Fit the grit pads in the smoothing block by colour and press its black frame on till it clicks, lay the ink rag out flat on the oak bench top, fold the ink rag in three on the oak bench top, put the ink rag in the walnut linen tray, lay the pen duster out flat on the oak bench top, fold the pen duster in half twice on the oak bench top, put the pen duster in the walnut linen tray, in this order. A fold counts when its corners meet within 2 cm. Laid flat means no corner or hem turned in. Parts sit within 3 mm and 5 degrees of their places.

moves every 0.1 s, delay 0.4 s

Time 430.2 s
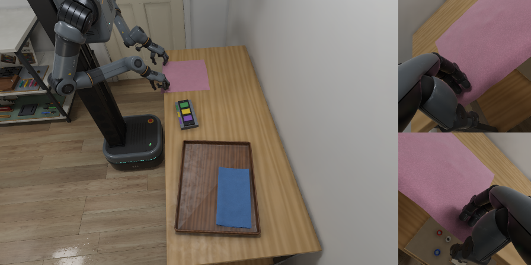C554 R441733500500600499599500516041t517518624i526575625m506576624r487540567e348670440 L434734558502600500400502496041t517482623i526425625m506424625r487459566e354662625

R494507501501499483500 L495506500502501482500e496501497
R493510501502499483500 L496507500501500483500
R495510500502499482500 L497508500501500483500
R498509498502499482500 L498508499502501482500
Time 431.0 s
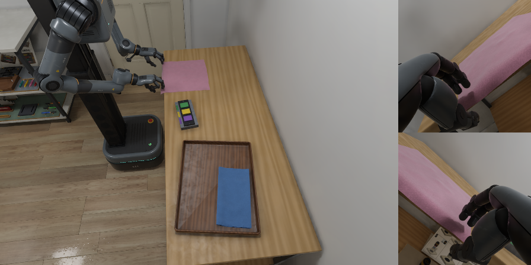C554 R437735500549587503586452516042t517518624i526576625m506576624r487540567e341663435 L431736559549587505413549498042t517482623i526424625m506424625r487459566e346662621

R501505500501499490500 L501505499501500491500
R501503500501500494500 L500502500501500494500
L501501501
R505500501500500499500 L505501500
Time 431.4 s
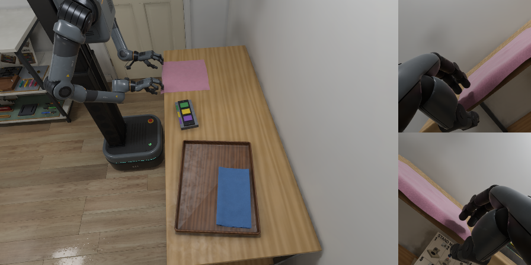C554 R438738500569572506571431515042t517518624i526576625m506576624r487540567e352667431 L432739559570571507429570501042t517482623i526424625m506424625r487459566e350666618

R510501501 L510501501500500500500
R514501501e503503504 L514501501
R515501501 L515501501
R513500501 L513500501
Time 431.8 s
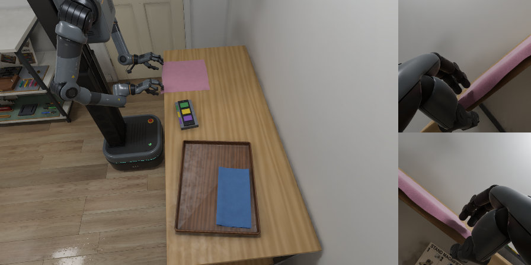C554 R439739500576564508563424514042t517518624i526576625m506576624r487540567e355670432 L433739558577564508436577502042t517482623i526424625m506424625r487459566e352669615

R510499501 L510499502
R506497501 L507497501
R503495500 L503495500
R499493500 L499493500
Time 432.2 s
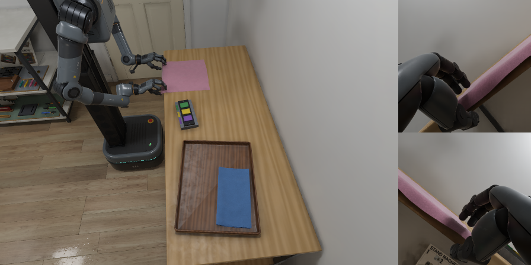C554 R444739500577564508563423514042t517518624i526576625m506576624r487540567e357671433 L438740559577563508436577502042t517482623i526424625m506424625r487459566e354670615

R497492500 L496492500
R496492500 L495492500
R496492499 L495492500
R498493499 L496492500
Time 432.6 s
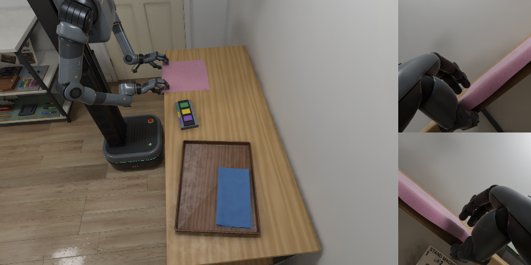C554 R447738501577564508563423514042t517518624i526576625m506576624r487540567e358672433 L441739559577564508436577502042t517482623i526424625m506424625r487459566e356670616

R499494500 L498493500
R501495500 L501495500
R502496500 L504497500
R503497500 L505498500
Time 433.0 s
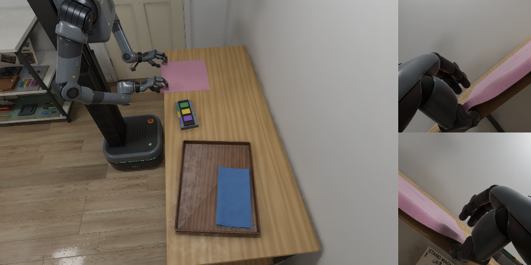C554 R445734501577564508563423514042t517518624i526576625m506576624r487540567e356670432 L439735559577564508436577502042t517482623i526424625m506424625r487459566e354668617

R504498501 L505498500
L503499500
hold
hold
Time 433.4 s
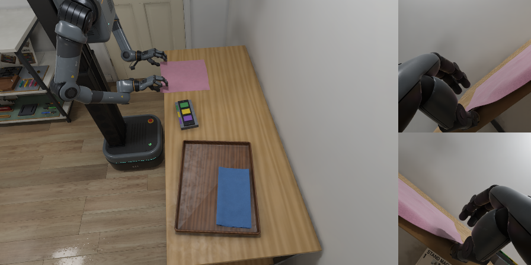C554 R446732500577564508563423514042t517518624i526576625m506576624r487540567e356670431 L439733559577564508436577502042t517482623i526424625m506424625r487459566e353667618

R499501499t500503500i500497500m500498500 L499500500t500497500i500503500m500503500
R498502499t500505500i500495500m500495500 L499501500t500495500i500505500m500505500
R498502500t500505500 L498502500m500505500
R498502500t500504500i500495500m500495500 L498502500t500496500i500505500m500505500
R498501500t500504500i500495500m500495500 L498501500t500496500i500505500m500505500
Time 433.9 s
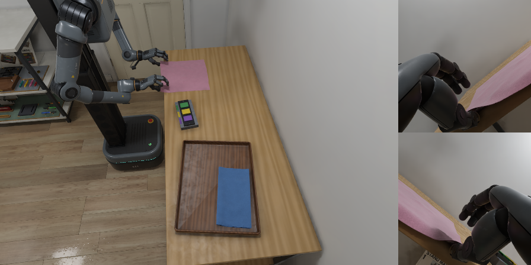C554 R447732501577564508563423514042t517518624i526576625m506576624r487540567e356670431 L441733559577564508436577502042t517482623i526424625m506424625r487459566e354667618

R498501500t500504500i500495500m500495500 L498501500t500496500i500505500m500505500
R498501500t500504500i500495500m500495500 L498501499t500496500i500505500m500505500
R499501500t500504500i500495500m500495500 L498501499t500496500i500505500m500505500
R499501500t500504500i500495500m500495500 L499501500t500496500i500505500m500505500
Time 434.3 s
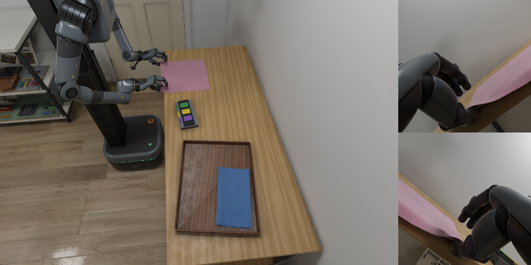C554 R446732500577564508563423514032t517522624i526571625m506571624r487540567e356670431 L440733559577563508436577502032t517478624i526429625m506430625r487459566e354667618

R499501500t500504500i500495500m500495500 L499501500t500496500i500505500m500505500
Rt500505500i500495500m500495500 Lt500495500i500505500m500505500
Rt500505500i500495500m500495500 Lt500495500i500505500m500505500
Rt500505500i500495500m500495500 Lt500495500i500505500m500505500
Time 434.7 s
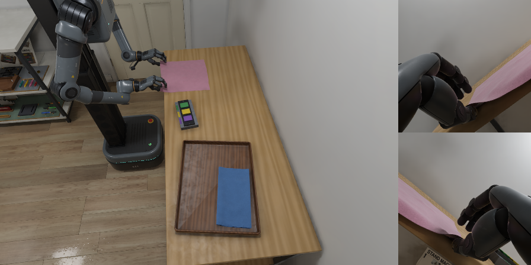C554 R445733500577564508563423514021t517527624i525564625m506564624r487540567e356670431 L439734559577564508436577502021t517473624i525436625m506436625r487459566e353667618

Rt500505500i499495500m500495500 Lt500495500i499505500m500506500
Rt500505500i499495500m500495500 Lt500495500i499506500m500506500
Rt500505500i499494500m500495500 Lt500495500i499506500m500506500
Rt500505500i499494499m500495500 Lt500494500i499506499m500505500
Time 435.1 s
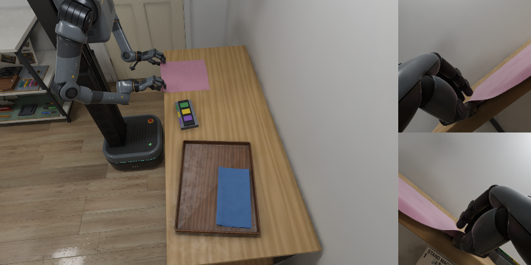C554 R445733500577564508563423514009t517532624i525558625m506558625r487540567e356670431 L439734559577564508436577502009t517468624i524442625m506442625r487459566e353668618

Rt500506500m500495500 Lt500492499
Rt500508498i500495499m500496498 Lt501489497i499507498m500506497
Rt502521492i499488495m500490494r500500498 Lt502477491i499513495m500512493r500500498
Rt504531485i498481492m500485491r500500497 Lt504466485i498519492m500518490r500500497
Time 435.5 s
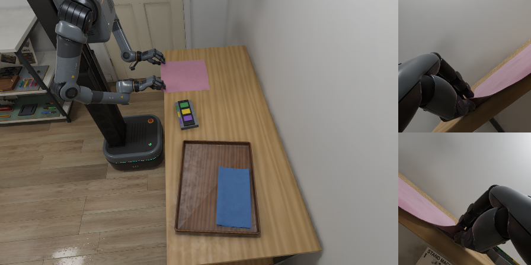C554 R445733500577564508563423514000t517537624i524553625m506552625r487540567e356670431 L439734559577564508436577502000t517464624i524447626m506448625r487459566e353667618

Rt504535483i498481491m500484491 Lt504464483i498520491m500518489
Rr500500497 Lr500500497
Rr500500497 Lr500500497
hold
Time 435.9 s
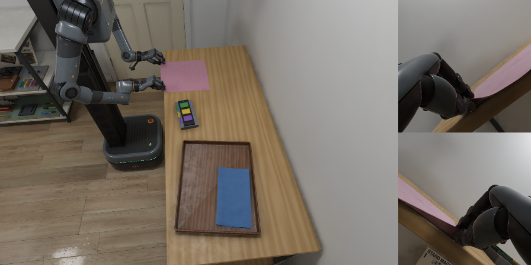C554 R445733500577564508563423514000t517538625i524551625m506549625r487540566e356670431 L439734559577564508436577502000t517464625i524448625m506449626r487459566e353667618

Rt505533484r500500497 Lr500500497
R500501500500500501500
R500500500r500501497 Lr500499497
R500499500500500501500 L501498500500500501500
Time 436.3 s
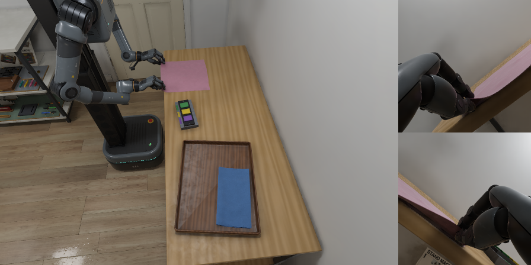C554 R445733500577564508562423514000t517540624i524550625m506549625r487540562e356670431 L439734559577563508436577502000t517464625i524448625m506451626r487459562e353667618

R501497500500500502500r500501498 L502496500500500502500r500499498
R503494500500500503500r500501498 L503494501500500503500r500499499
R504491500500500504500r500501499 L503492501499500504500r500499499
R505488500499500506500r500501499 L505489500499500506500
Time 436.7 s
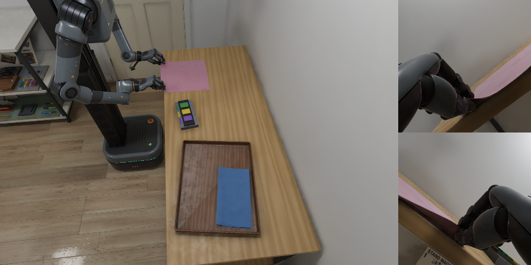C554 R445733500576564507563424514000t517540624i524550625m506549625r487541559e356670431 L439734559577563508436577502000t517464625i524448625m506451626r487459559e353667618

R507486501499500507500m500488492 L507486500499500507500
R510484501500500508500e486496505 L510484500500500508500
R513484501500500509500 L512484501500500509500
R514484501499500509500 L514484501499500509500
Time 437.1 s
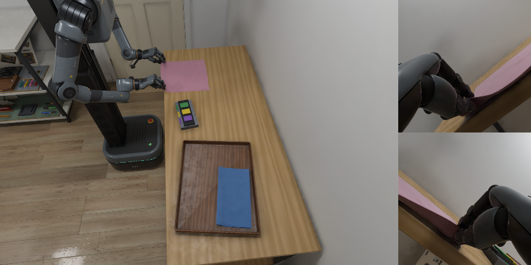C554 R446731501573567507566426515000t517540624i524551625m506546624r487542557e354668430 L440732559574567507433574501000t517464625i524448625m506451626r486457557e352666619

R515484501499500509500 L515484501499500509500
R516484501499500509500 L516484501499500509500
R517485501499501510500 L516485501499500509500
R518485500499501509500e485504550 L517486502499500509500
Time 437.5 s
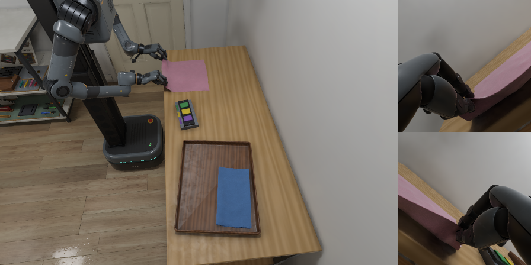C554 R450725501565576507575435516000t517541624i524551625m506546624r486543556e349667432 L444726559565575507424565501000t517464625i524448625m506451626r486457557e351663622

R519484500499500508500e504508524 L517486502499500510500
R520486501498500509500 L519486501499500510500
R519490501498500510500 L519488500499500510500
R519491501499500511500 L520490500500499509500
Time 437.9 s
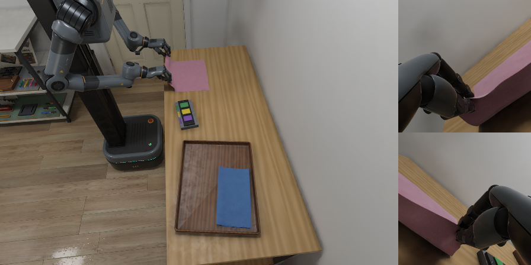C554 R456719501553585505583447516000t517541624i524551625m506546624r486543556e340667446 L450719560554584505416554500000t517464625i524449625m506451625r486457557e351662623

R519492502499500510500 L520492501500499509500
R520493503499500510500 L520494502499500510500e527503502
R521494503499500510500 L520495502499500510500
R522495502499500510500 L521495501499500510500
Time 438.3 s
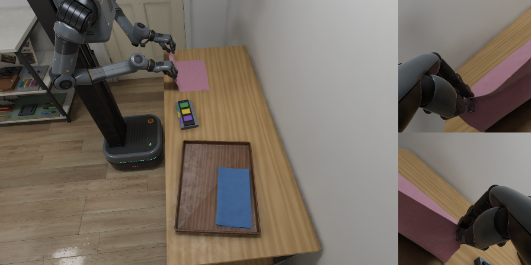C554 R464713502541591504589459517000t517541624i524551625m506546624r486543556e347672449 L457714561541591503409541499000t517464625i524449625m506452625r486457556e356663624

R522497502498500510500 L521497501499500510500
R522500502499500510500 L521500502499500510500
R521502502499500510500 L521503502499500510500
R521505502499500510500 L521506502499500509500
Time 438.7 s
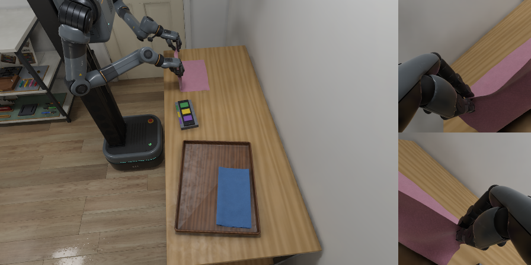C554 R472710503527596503595473518000t517541624i524551625m506546624r486543556e362679448 L465711561528596502404528498000t517464625i524449625m506452625r486457556e367665624

R521508501499500510500 L520508501499500509500e528499496
R520510502499500509500e534500502 L519509501499500510500
R519511502499500509500e537497495 L519509501499500510500
R519511501499500509500 L519510501499500509500
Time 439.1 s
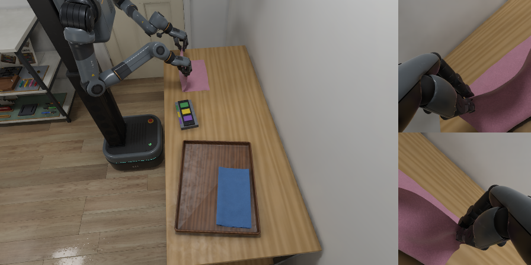C554 R481710504513599501597487518000t517542624i524551625m506546624r486543556e377683451 L474711562513599501401513498000t517464625i524449625m506452625r486457556e378666624

R518511500499500510500 L518512501500500509500
R517512501499500510500e529495507 L517513502500500510500
R517514502499500509500 L516514502499500510500
R517514502499500509500e528493504 L516514501499500509500
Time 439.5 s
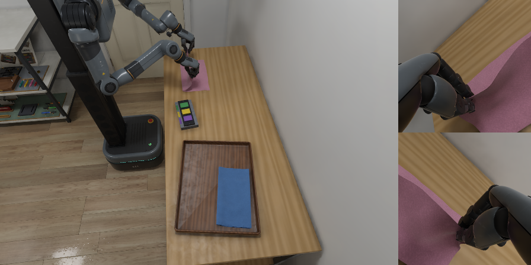C554 R489715505498600499598502519000t517542624i524551625m506546624r486543556e392683453 L482715563499600499400499498000t517464625i524449625m506452625r486457556e390665622

R516514502500500509500e530491500 L515514501499500509500
R515513500500500509500 L514513501499500509500
R514512499499500508500 L514512501499500508500
R512510500499500507500 L511510500499500507500
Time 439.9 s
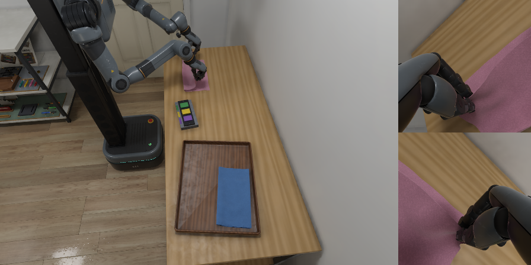C554 R496720505484599497597517518000t517542624i524552625m506546624r486543556e405681456 L488721563484599498401484498000t517464625i524449625m506452625r486457556e400665618

R510509501499500505500 L509509501500499505500
R507507501500500504500 L507506501500500504500
R504504501500500503500 L504504499500500503500
R502502500 L502503500
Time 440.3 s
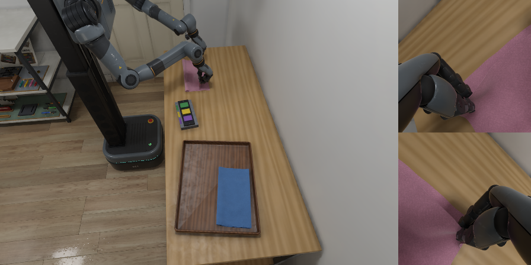C554 R502726506470595496594530518000t517542624i524552625m506546624r486543556e417677458 L494727564471596496404471499000t517464625i524449625m506452625r486457556e409664612

R501501500 L501502500500500501500
L501500500
R500500500
hold
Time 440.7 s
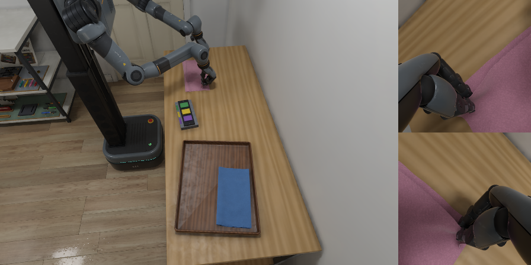C554 R505729506463593495591537518000t517542624i524552625m506546624r486543556e422675461 L497730564464593496407464498000t517465625i524449625m506452625r486457556e414663609

hold
hold
hold
hold
hold
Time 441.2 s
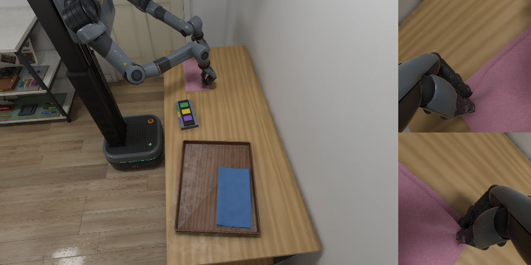C554 R506730506463593495591537518000t517542624i524552625m506546624r486543556e422675461 L498730564464593496407464498000t517465625i524449625m506452625r486457556e414663608

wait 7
R502501500 L500501500
R503502500 L501501500
R504503500 L502502500
R504503500e506497499 L503503500
R504502501 L502503500
R503502500e506496496 L501502500
hold
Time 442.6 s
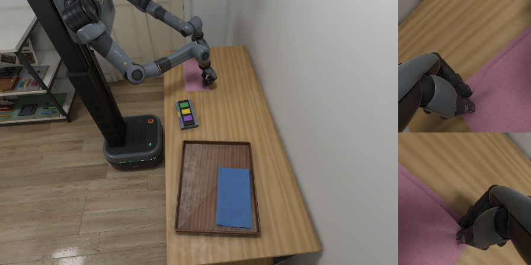C554 R507730506463593495591537518000t517542624i524552625m506546624r486543556e423674461 L498730564464593496407464498000t517465625i524449625m506452625r486457556e415663608

hold
hold
hold
hold
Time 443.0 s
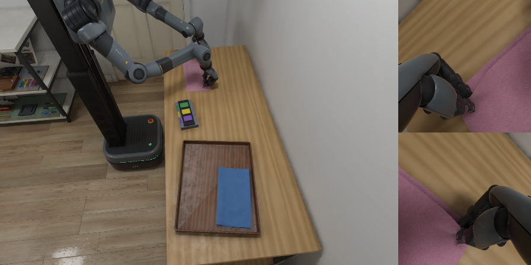C554 R508731506463593495591537518000t517542624i524552625m506546624r486543556e425673460 L499732564464593496407463498000t517465625i524449625m506452625r486457556e415663607

hold
R501499500 L501499500
Rt503520490i499489495m500497496r500499502 Lt503474489i499510496m500507494r500501502
R502498500t501497498i501507500m500515501r500498506 L502498500t501497497i501492500m500487500r500502506
R503498501t500478501i502521500m500530503 L503498501t500515499i502480500m500476500r500501507
R505497501t500473501i502520499m500525501r500499506 L504497501t500520499i502477499r500500506
R505497501t499477501m500519500r500500506 L505497500m500483499r500501505
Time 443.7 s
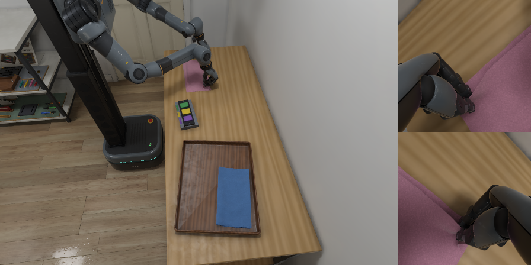C554 R508731506463593495591537518000t517542624i524552625m506546624r486543556e425673460 L499732564464593496407464498000t517465625i524449625m506452625r486457556e415663607

R506497501t500490500i501508499m500506499r500500504 L507497500t500509500m500492500
R507496500t500498500i500503500 L507496500t500502500m500496500
R507494500 L506494500500500499500
R505492500500500498500 L506492500500500498500
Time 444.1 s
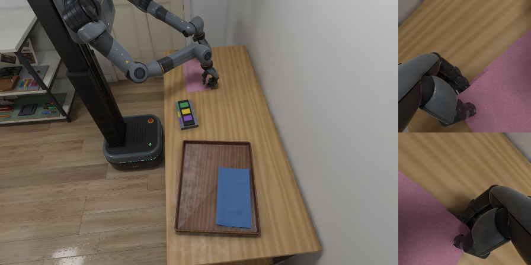C554 R510730507463593495591537518026t517526624i525569625m506570625r487541562e427672461 L500731564464593496407463498026t517474624i525432625m506432625r487459563e416662607

R504489500500500497500 L504489501500500496500
R502486500500500495500 L502485500500500495500
R499481500501500493500 L498481500501500493500
R495478499501500492500 L495478500501500492500
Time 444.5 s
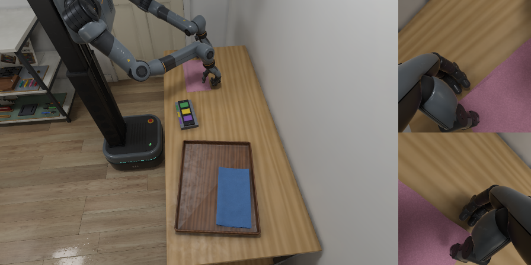C554 R513729507463593495591537518042t517517624i526576625m506576624r487541566e429670462 L503729564464593496407464498042t517482623i526424625m506424625r487460567e418661606

R492475498501501490500 L491477500501500490500
R488475499501500489500 L488476499501500489500
R484477499501500489500 L484476498501500489500e480501518
R482479499501500489500 L482478498501500489500
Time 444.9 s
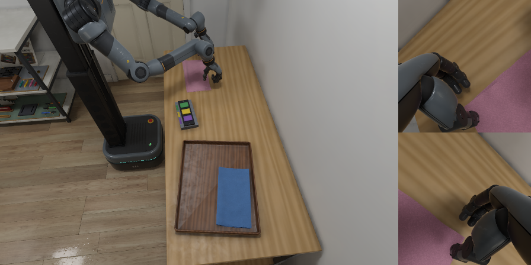C554 R514723507470595496594530518042t517517624i526576625m506576624r487541566e427671460 L504723565471596496404471498042t517482623i526424625m506424625r487460567e416661609

R481483499501500490500 L481483498501500490500
R481486499501500491500 L482486498501500491500
R485491499501500494500 L486491498500500494500
R490495499500500497500 L490495498500500497500
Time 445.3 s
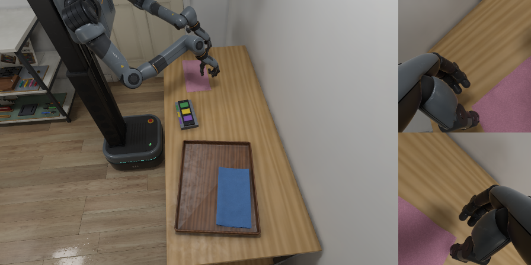C554 R510712506486599497597514518042t517517624i526576625m506576624r487541566e419676454 L500713564487599498401487498042t517482623i526424625m506424625r487460567e408662616

R496498499
R499500499500500500500 L499500500
hold
hold
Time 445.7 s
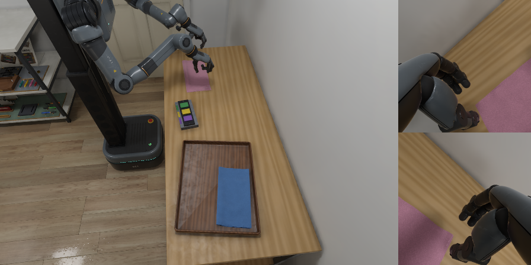C554 R502706506499600499598501518042t517517624i526576625m506576624r487541566e409679449 L493707563500600499400500498042t517482623i526424625m506424625r487460567e399663620

R500500500500499500500
R500500500500498500500 L500500500
R500501499499495500500 L500501500
R500501498499491501500 L500502500
